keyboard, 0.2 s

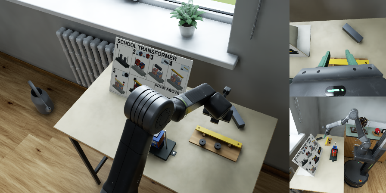R 220 998 689, 14 89 43, 90 6 -43, 50. Base. Camera 1110, -8 77 64, 100 10 0

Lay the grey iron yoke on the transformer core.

> d27 f5 w2 i1 q8 l1
